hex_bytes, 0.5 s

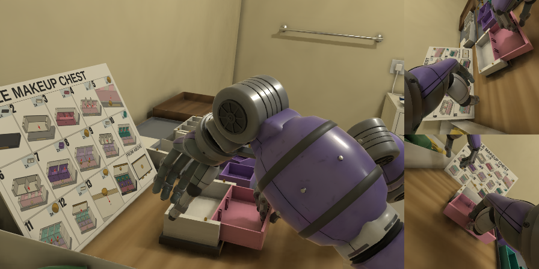R 159 370 665, -23 97 10, -95 -24 20, 0, tips 16 40 123, 23 54 125, 6 52 125, -10 43 56. L -17 298 550, -42 90 -6, 15 0 -99, 36, tips 15 -21 124, 21 -73 125, 4 -72 125, -13 -72 121. Base. Camera 426, 3 32 95, 100 -9 0

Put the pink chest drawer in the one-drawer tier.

7BC83C8247FC852760FFF8008008008008008008008008008008008008008008008008008009F3800800800800800800800800800800800800800800800
